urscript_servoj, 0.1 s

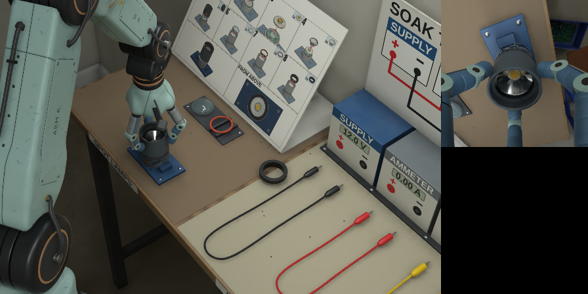R joints 12 23 115 3 34 -101, 413 -94 81, 0 0 -100, 7 100 0, 57, tips 0 -36 147, 31 18 147, -32 19 147. Torso joints 269. Base. Camera -595 -373 1169, 67 9 -73, 14 -99 0
servoj([0.2161, 0.3944, 2.0059, 0.0598, 0.6010, -1.7634])
rq_move(153)
set_thumb([0.000, -0.036, 0.147])
set_index([0.031, 0.018, 0.147])
set_middle([-0.032, 0.019, 0.147])
set_torso([0.269])
set_base([0.000, 0.000, 0.0000])

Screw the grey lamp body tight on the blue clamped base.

servoj([0.2160, 0.3937, 2.0070, 0.0596, 0.5996, -1.4840])
rq_move(182)
set_thumb([0.000, -0.029, 0.145])
set_index([0.022, 0.013, 0.144])
set_middle([-0.023, 0.013, 0.144])
set_base([0.000, 0.000, -0.0001])
